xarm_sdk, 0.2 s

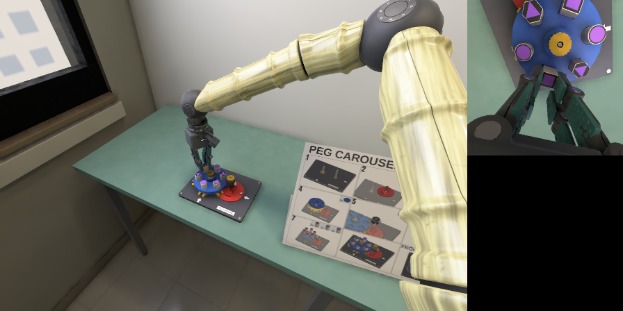R 733 75 74, -1 0 -100, -48 87 0, 18. Base. Head -3 41. Camera 135 -5 613, 76 -4 -65, -5 -100 0
arm.set_servo_cartesian([732.9, 75.0, 73.7, 179.8, -0.5, -151.0])
arm.set_gripper_position(136)
base.move(0.0, 0.0, 0.0)
head.move(-3.1, 40.5)

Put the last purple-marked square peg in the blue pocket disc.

arm.set_servo_cartesian([733.1, 74.8, 69.5, 179.8, -0.5, -151.0])
arm.set_gripper_position(76)
base.move(0.1, 0.1, 0.0)
